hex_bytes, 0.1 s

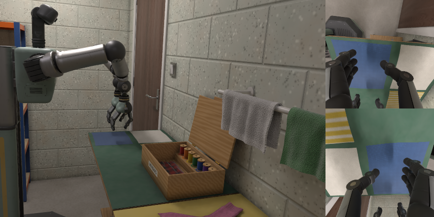R -199 436 1568, 2 100 2, -94 2 -33, 54, tips 0 -10 145, 23 63 147, 0 62 147, -23 62 147. L -252 435 1726, 3 100 0, 94 -3 34, 54, tips 0 10 145, 23 -62 147, 0 -62 147, -23 -62 147. Base. Camera 527, 1 20 98, 100 -6 0

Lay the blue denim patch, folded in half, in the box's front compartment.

81D86888B8008008009238008008008008008008008008008008008007EA7918878127FB7F7927800800800800800800800800800800800800800800800
